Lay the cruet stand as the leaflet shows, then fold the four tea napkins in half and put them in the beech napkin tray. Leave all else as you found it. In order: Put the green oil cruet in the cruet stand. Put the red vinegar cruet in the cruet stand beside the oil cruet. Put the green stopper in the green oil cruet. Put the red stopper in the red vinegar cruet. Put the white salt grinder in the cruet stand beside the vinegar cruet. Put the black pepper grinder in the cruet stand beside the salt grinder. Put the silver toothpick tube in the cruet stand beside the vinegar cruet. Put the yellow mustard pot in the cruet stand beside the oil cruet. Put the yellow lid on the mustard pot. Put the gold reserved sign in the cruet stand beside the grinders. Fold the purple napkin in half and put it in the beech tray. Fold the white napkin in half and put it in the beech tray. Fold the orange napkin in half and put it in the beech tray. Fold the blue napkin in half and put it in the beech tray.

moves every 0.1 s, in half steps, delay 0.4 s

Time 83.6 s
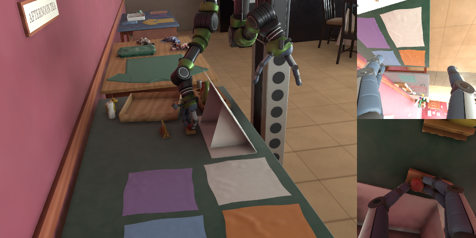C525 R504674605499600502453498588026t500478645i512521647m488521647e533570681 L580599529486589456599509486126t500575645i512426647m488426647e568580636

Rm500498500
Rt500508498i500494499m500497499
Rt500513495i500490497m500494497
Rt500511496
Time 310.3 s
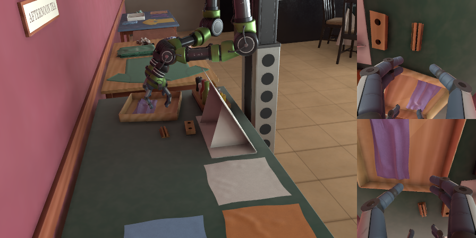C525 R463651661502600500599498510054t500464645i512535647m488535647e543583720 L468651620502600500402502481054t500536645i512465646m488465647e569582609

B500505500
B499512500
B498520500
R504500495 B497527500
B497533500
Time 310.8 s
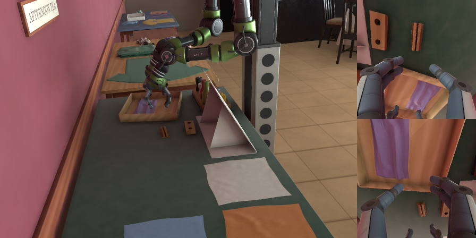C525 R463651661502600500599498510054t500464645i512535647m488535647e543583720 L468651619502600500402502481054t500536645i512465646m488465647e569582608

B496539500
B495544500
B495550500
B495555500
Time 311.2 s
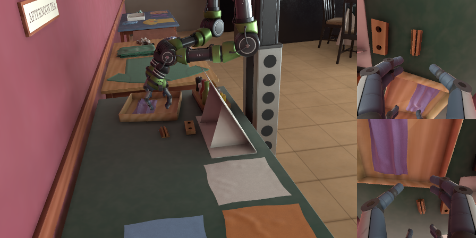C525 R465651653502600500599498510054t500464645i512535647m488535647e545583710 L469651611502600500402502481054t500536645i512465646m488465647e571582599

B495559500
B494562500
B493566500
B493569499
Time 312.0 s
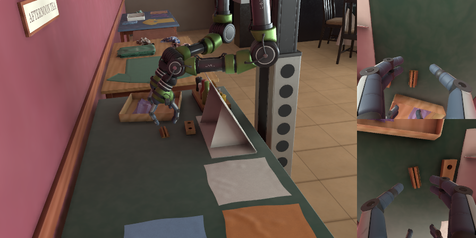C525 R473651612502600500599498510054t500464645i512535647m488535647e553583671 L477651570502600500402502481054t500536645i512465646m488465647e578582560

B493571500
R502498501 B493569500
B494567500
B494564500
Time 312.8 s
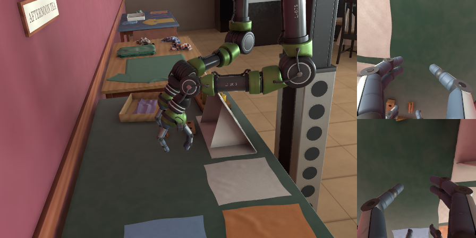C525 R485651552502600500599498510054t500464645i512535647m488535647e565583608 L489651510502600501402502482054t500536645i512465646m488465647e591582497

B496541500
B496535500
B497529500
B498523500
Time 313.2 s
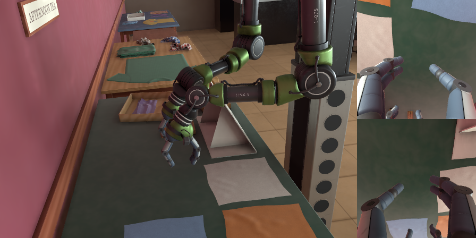C525 R490651529502600500599498510054t500464645i512535647m488535647e570583586 L494651487502600501402502482054t500536645i512465646m488465647e595582475

B498516500
B499509500
hold
hold
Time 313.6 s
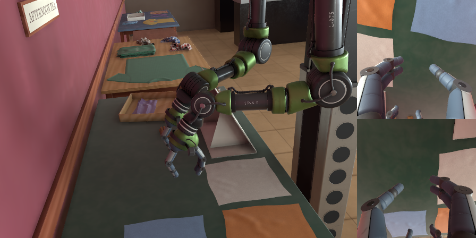C525 R492651517502600500599498510054t500464645i512535647m488535647e572583576 L496651475502600501402502482054t500536645i512465646m488465647e597582465

hold
hold
hold
hold
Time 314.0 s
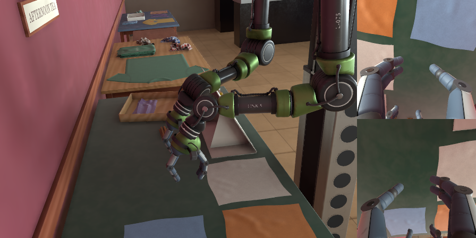C525 R493651512502600500599498510054t500464645i512535647m488535647e573583572 L497651470502600501402502482054t500536645i512465646m488465647e598582460

R512506501t500502500i500498500m500498500 L512506501t500498500i500501500m500502500
R524514505t500506499i500496499m500496499 L524514505500502500500t500494499i500504500m500505499
R543528511t500501500i500499500m500499500 L543528511t500498500i500502500m500502500
R557536513t500504500i500496500m500496500 L557536513500504500500t500493499i500506499m500506499
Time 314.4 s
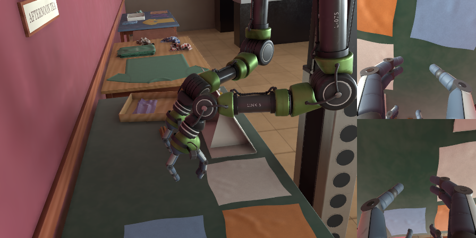C525 R493651513502600500599498510054t500464645i512535647m488535647e573583572 L497651471502600500402502482054t500536645i512465646m488465647e598582460

R567542513t500501500i500500501m500500501 L567542513500504500500t500499500i500501500m500501500
R569546514t500504500i500497500m500497500 L571544513500506500500t500494499i500504499m500505499
R569546512500498500500i500497500m500497500 L571546513500506500500t500499501i500502501m500502501
R569548512i500498500 L569546512500506500500t500497500i500503500m500503500
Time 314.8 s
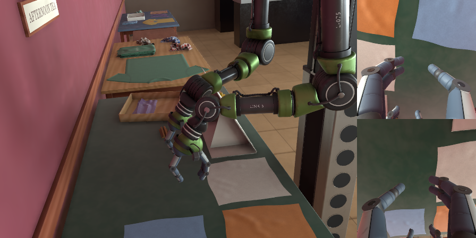C525 R496654514502600500599498510049t500467645i512533646m488533646e575583574 L501654472502600500402502482048t500533645i512467646m488468646e602581459

R571546513t500505499i500495499m500495499 L569546514t500491498i500507499m500507499
R571544515t500501500i500499500m500499500 L571544515500504500500t500501500i500501500m500501500
R571542515t500504499i500496499m500497499 L573542515500504500500m500499501
R572538517t500498501i500500501m500500501 L575540516m500497501
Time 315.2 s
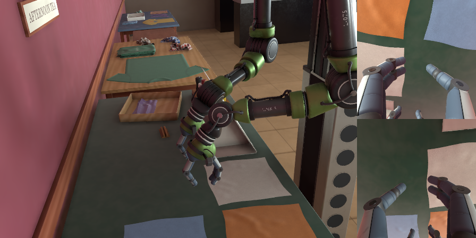C525 R507661515502600500599498511043t500470645i512530647m488530647e580582580 L512661474502600500401502485040t500528645i512471646m488472646e609579456

R574534518 L575534516
R576530518 L577530516502502501500m500499500
R578528519 L578526517
R578526519 L580526517
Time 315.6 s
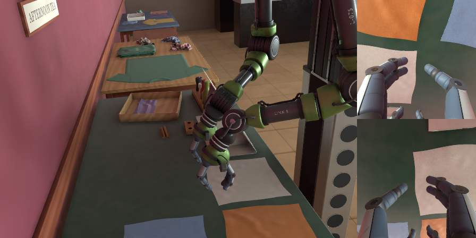C525 R518668518502600500599498511037t500473645i512527646m488527646e582582585 L523668476502600500401502487037t500528645i512473646m488473647e614577451

R580524519 L580524519
R575522520 L577522521
R565520519 L566520517
R552516515 L552516515
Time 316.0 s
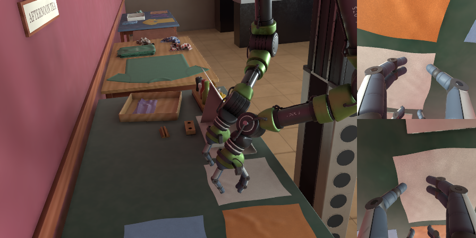C525 R530673520502600500599498511040t500471646i512528647m488528647e583580592 L535673479502600500401502488039t500529645i512473646m488472647e617575443

R533510510
L517504505
hold
hold
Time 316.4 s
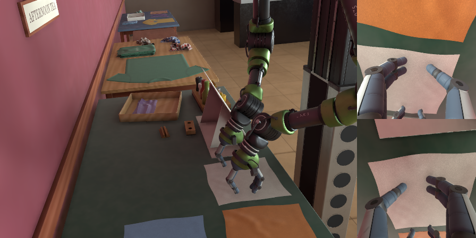C525 R542677523502600500599498511040t500471646i512528647m488528647e581579598 L546677482501600500401501489039t500529645i512473646m488472647e613573432

hold
L500500500
hold
hold
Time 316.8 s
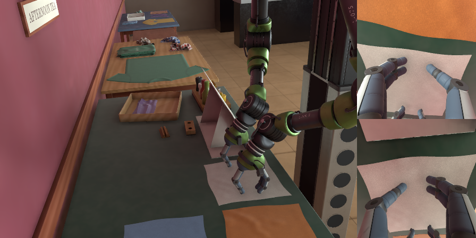C525 R545678524502600500599498511040t500471646i512528647m488528647e580579599 L549678483502600501401502489039t500529645i512473646m488472647e611573430

R501500498
hold
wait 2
R504506501 L503504503
R505510504 L505510504498502499500
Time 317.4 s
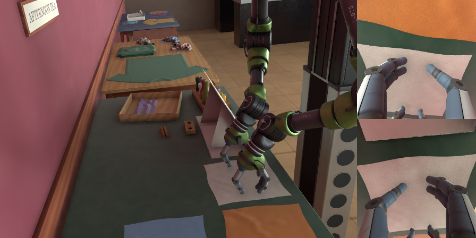C525 R545678524502600500599498511040t500471646i512528647m488528647e580579598 L549678482502600501401502489039t500529645i512473646m488472647e611573430

R503514503 L505514504
R501512502 L503512503
R502510501 L502510501
R502506501 L502506501
R502504501
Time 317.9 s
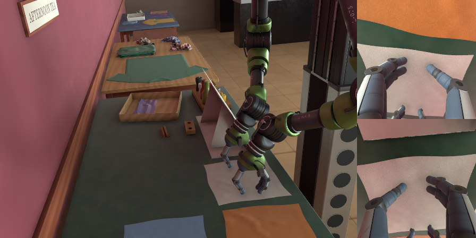C525 R545679524502600500599498511040t500471646i512528647m488528647e580579598 L550679483502600500401502489039t500529645i512473646m488472647e610573430

L502502501
hold
hold
Rt500505500i500494500m500494500 Lt500496501i500504501m500505500
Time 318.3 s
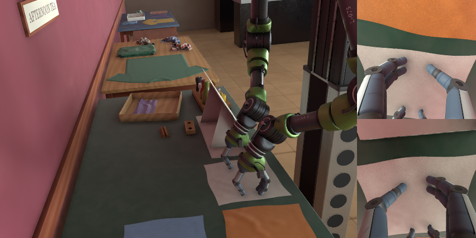C525 R545680524502600500599498511040t500471646i512528647m488528647e579579598 L550680483502600500401502489039t500529645i512473646m488472647e609573430

Li500504500
Rt500505500i500494500m500494500 Lt500496500i500505500m500505500
Rt500506500i500494500m500493500 Lt500494500i500506500m500505500
Ri500494499m500493499 Lt500494500m500505500
Rt500506500i500494500m500497499 Lt500499500i500505500m500505500
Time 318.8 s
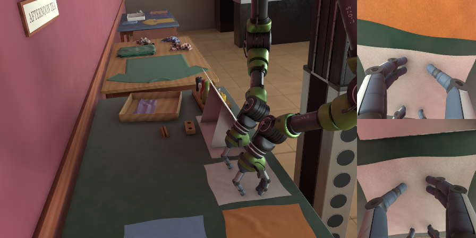C525 R545680524502600500599498511037t500472646i512526647m488526647e579579598 L550680483502600500401502489037t500529646i512474647m488474647e609573430

Rt500506500i500494500 Li500505500m500505500
Rt500506500i500495500 Li500505500m500505500
Rt500506500i500494500 Li500505500m500505500
Rt500507500i500494500 Li500506500m500505500
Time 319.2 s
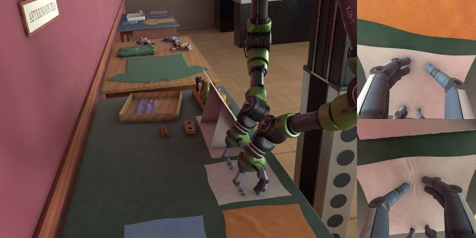C525 R546680524502600500599498511026t500477646i512519647m488522647e579579598 L550680483501600500401501489029t500527646i512480647m488480647e609573430

Rt500507499i500494500 Li500506500m500505500
Rt500507499i500494500 Li500506500m500506500
Rt500507499i500494499 Li500506500m500506500
Rt500506500i500494500 Li500506500m500506500
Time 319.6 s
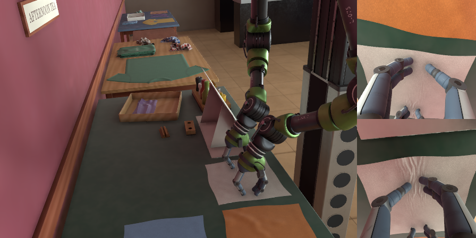C525 R545680524502600500599498511017t500482646i512511647m488521647e579579598 L550680483501600500401501489024t500527646i512486647m488487647e609573430

Rt500505500i500494500 Li500506500m500506500
Rt500506500i500494500 Li500506500m500506500
Rt500507499i500499499 Lt500498499i500502499m500502499
R499504502t500503499i500497499 Lt500493498i500503498m500503498
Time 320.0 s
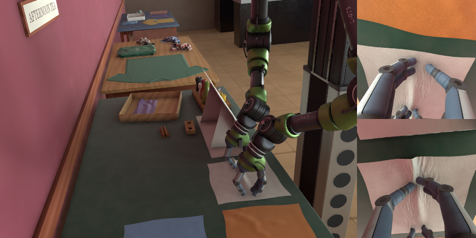C525 R545680524502600500599498511008t500489646i512506647m488521647e579579598 L550680483501600500401501489017t500528646i512493647m488493647e609573430

Rt500506497i500493497m500496499 Lt500490497i500505497m500505497
Rt500508496i500490496m500494498 Lt500490498
Rt500509496i500489496m500493498 Lt500494499
Rm500496499 Li500503499m500502499
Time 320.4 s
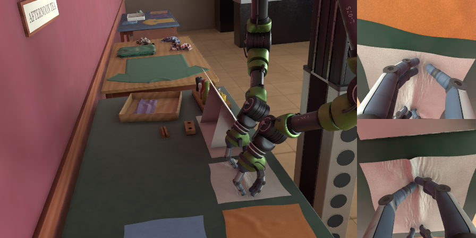C525 R545680524502600500599498511004t500492646i512505648m488521647e579579597 L550680483502600500401502489011t500526645i512498646m488498646e609573430

Lt500498500m500502500
Lt500502502i500498502m500498502
Lt500500503i500493503m500494503
Lt500499502i500494502
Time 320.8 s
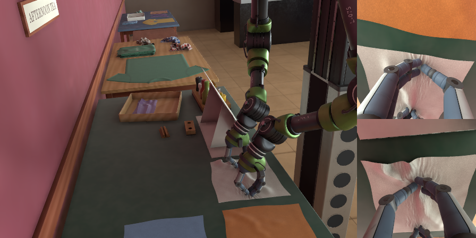C525 R546680524502600500599498511000t500494645i512505648m488515645e579579598 L550680483502600500401502489000t500517643i512502644m488502644e609573430

Lt500497501i500499501m500499501
R500500500 L500500500t500495500
Lt500495500m500502500
Lt500495500
Lt500495500
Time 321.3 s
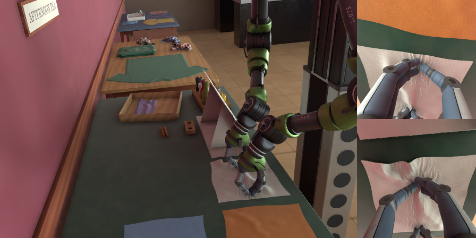C525 R546680524502600500599498511000t500494645i512505648m488515645e579579597 L550680483502600500401502489001t500516646i512498646m488498647e609573430

Lt500494500
Lt500494500
Lt500494500
Lt500493499
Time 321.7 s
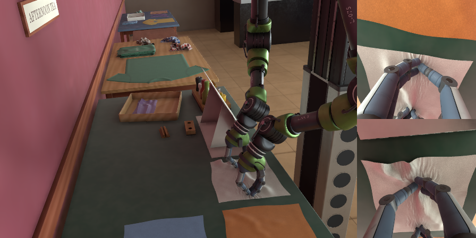C525 R545680524502600500599498511000t500494645i512505648m488515645e579579598 L550680483502600500401502489000t500512646i512500647m488499647e609573430

Lt500495498i500503499m500503499
Lt500492496i500506497m500506497
Lt500490495i500508496m500508496
hold
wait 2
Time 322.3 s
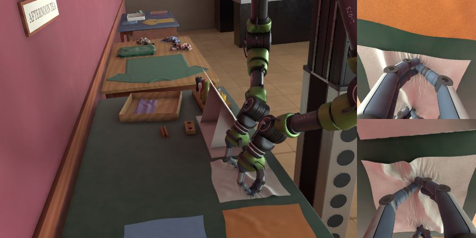C525 R545680524502600500599498511000t500495645i512505648m488515645e579579598 L550680483502600500401502489000t500507647i512498647m488498647e609573430

L500496500
L502490501t500492496i500506497m500506497
L504486501t500501498i500497499m500497499
L505484504502498501500t500518500i500486500m500479501
L507488504t500526500i500472500m500467500
Rm500499500 L508490507t500526501i500475501m500472501
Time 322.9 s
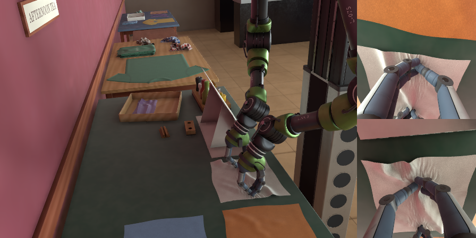C525 R545680524502600500599498511000t500495645i512505648m488515645e579579598 L550680483502600500401502489000t500506646i512499647m488499647e609573430

L510496507499500502500t500517500i500477500m500481499
L511500505
hold
hold
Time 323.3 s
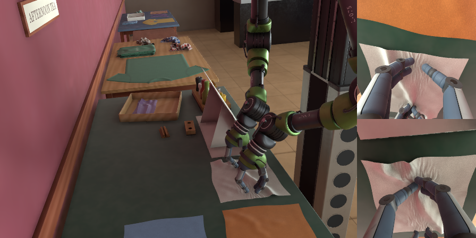C525 R545680524502600500599498511000t500495645i512505648m488515645e579579598 L551677483502600501401502488036t500528646i512478647m488473647e609572428

hold
hold
L501500502
hold
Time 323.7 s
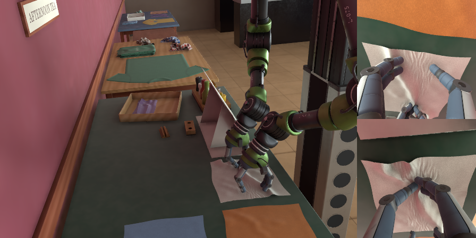C525 R545680524502600500599498511000t500495645i512505648m488515645e579579598 L552677484501600500401501489055t500536646i512465647m488464646e607572426

L501506502
L501510502
L501514502
L501514502
L500512500
L500510500
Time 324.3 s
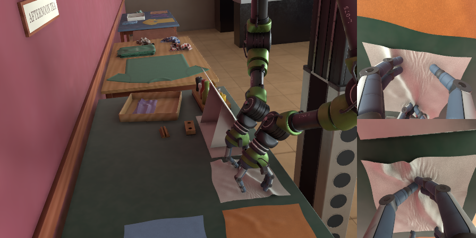C525 R545680524502600500599498511000t500495645i512505648m488515645e579579598 L553678484501600500401501489055t500536646i512465647m488464646e606573426

hold
hold
hold
Lt500501500
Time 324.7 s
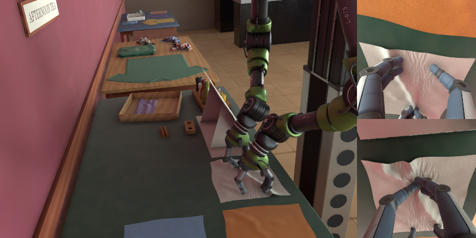C525 R545680524502600500599498511000t500495645i512505648m488515645e579579598 L553680484501600500401501489055t500536646i512465647m488464646e605573427

Lt500496500i500504500m500504500
Lt500495500i500505500m500505500
hold
Lt500495500i500505500m500505500
Lt500495500i500505500m500505500
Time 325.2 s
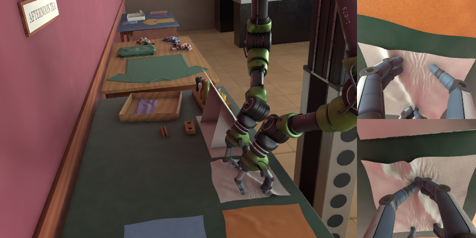C525 R546680524502600500599498511000t500495645i512505648m488515645e579579598 L552680484501600500401501489054t500536645i512464646m488464646e605573427

Lt500495500i500505500m500505500
Lt500495500i500505500m500505500
Lt500495500i500505500m500505500
Lt500495500m500505500
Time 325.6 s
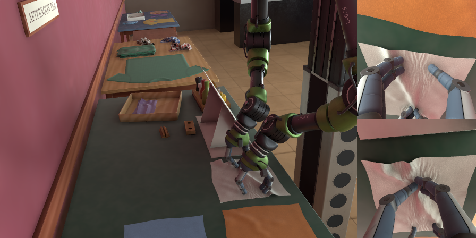C525 R546680524502600500599498511000t500495645i512505648m488515645e579579598 L552680485501600500401501489048t500533645i512466647m488468647e605573427

Lt500495500i500501500m500505500
Lt500495500m500505500
Lt500495500m500505500
Lt500494500m500505500
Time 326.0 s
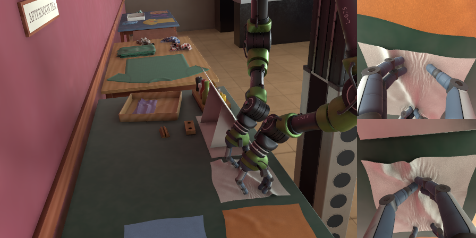C525 R546680524502600500599498511000t500495645i512505648m488515645e579579598 L552680485501600500401501489041t500529646i512467647m488474647e605573427

L502504499m500505500
Lt500494500m500505500
Lt500493499m500505500
Lm500505500
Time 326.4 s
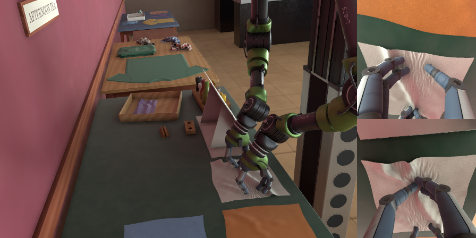C525 R545680524502600500599498511000t500495645i512505648m488515645e579579598 L552680485501600500401501489035t500526646i512467647m488480647e605573427

Lt500493499m500505500
Lt500494500m500505500
Lm500505500
Lt500495500m500506500
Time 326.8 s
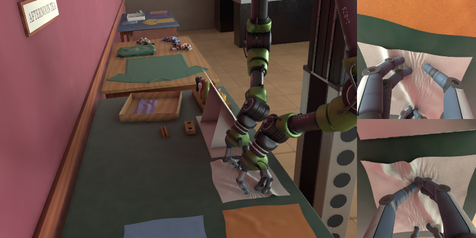C525 R545680524502600500599498511000t500495645i512505648m488515645e579579598 L552680485500600500401500489029t500522646i512468647m488486647e605573427

Lt500494500m500501500
Lt500494500m500501499
Lt500494500
Lt500498499i500501500m500503499
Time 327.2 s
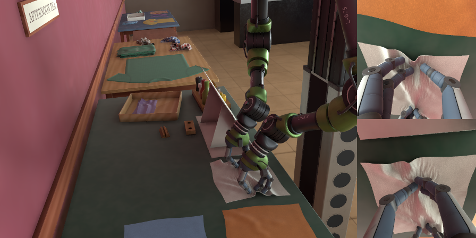C525 R546680524502600500599498511000t500495645i512505648m488515645e579579598 L552680485501600500401501489020t500516646i512468647m488489647e605573427

Lt500495498i500504500m500505499
Lt500492496i500507499m500507498
Lt500491496i500508498m500507497
Li500507499m500505498
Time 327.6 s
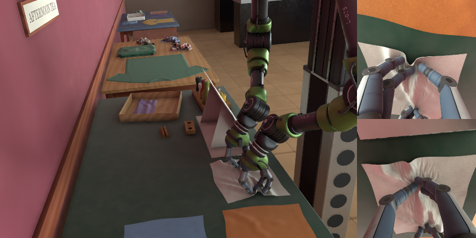C525 R545680524502600500599498511000t500495645i512505648m488515645e579579598 L552680485501600500401501489014t500511646i512468647m488490647e605573427

hold
hold
hold
Rt500511495i500487494m500495499 Lt500492497i500507499m500508497
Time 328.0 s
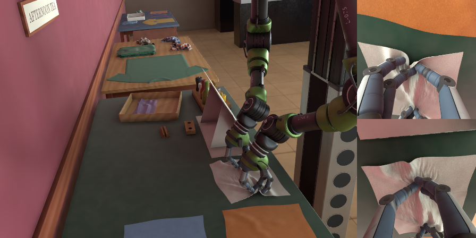C525 R546680524502600500599498511000t500495645i512504648m488515645e579579598 L553680485501600500401501489005t500506643i512473646m488494646e605573427

Rt500514492i500484492m500492497 Lt500489495i500509498m500511496
Rt500514492i500483492 Lt500489495i500509498
Rt500513493 Lt500489494i500506498m500512495
Lt500489495i500504499m500513495
hold
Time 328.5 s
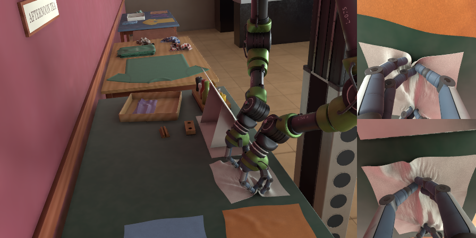C525 R546680524502600500599498511000t500496645i512504648m488514645e579579598 L553680485501600500401501489002t500505643i512476645m488494646e605573427

hold
Lt500489495i500502500m500514494
hold
hold
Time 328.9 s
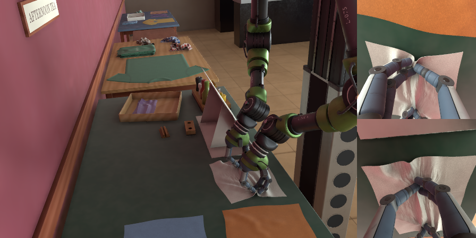C525 R545680524502600500599498511000t500498643i512504648m488510643e579579598 L552680485501600500401501489000t500503643i512484643m488494646e605573427

R499500502 L502500499t500488494m500515494
R499498502 L502498499
R499494502 L501492498i500502500
R500490500 L499488498
R498484499 L495480496m500516493
R497478497 L493476496t500491496i500503499m500516493
R493474494 L487474494
R492474493 L483474493
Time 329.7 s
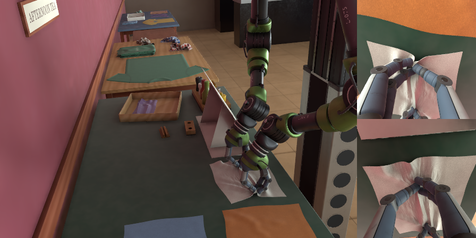C525 R545679524502600500599498511000t500499643i512504648m488509643e580579598 L552679484501600500401501489000t500499642i512485644m488494647e606573427

R490476493 L481478492t500491495i500503499m500515493
R492482493 L481482492
R493488494 L487488494t500490495
hold
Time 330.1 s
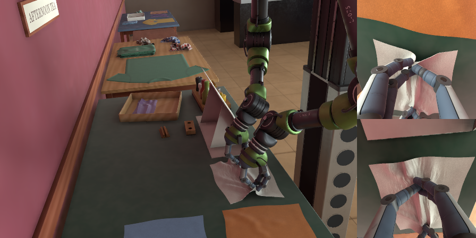C525 R544675523502600500599498511000t500500642i512502647m488509643e580579599 L551675483501600500401501489000t500498642i512485644m488496647e609572427

hold
Lm500516493
Li500504499
L500500500
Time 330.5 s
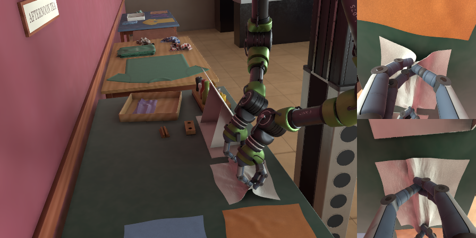C525 R543673522502600500599498511000t500500642i512502647m488509643e581579599 L548673483501600500401501489000t500498642i512485644m488496647e612572429

R498498499 L498498499
R495490496 L495490496
R489482495 L488482492t500489494
R482470491 L481470488m500516492
R477462487 L475462486
R473456486 L472456488
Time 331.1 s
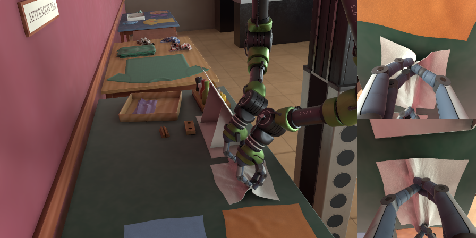C525 R543673522502600500599498511000t500500642i512502647m488509643e581579598 L548673482501600500401501489000t500498643i512486644m488496648e613572429

R470454487 L472454490
R472452490 L472452490500502500500
R473452492500502500500 L472452490
R473452494 L471452492
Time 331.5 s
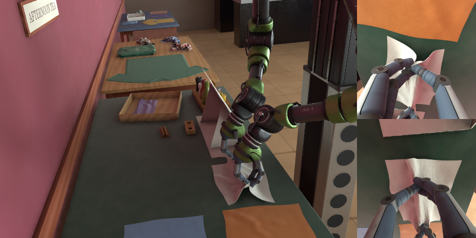C525 R540667520502600500599498511000t500500642i512502647m488509643e582579598 L545668480501600500401501489000t500498643i512486644m488496648e619571432

R474452495 L469452493500502500500
R472452496500502500500 L468452495
R472452496500502500500 L468450497500504500500
R471452500500504500500 L467452499
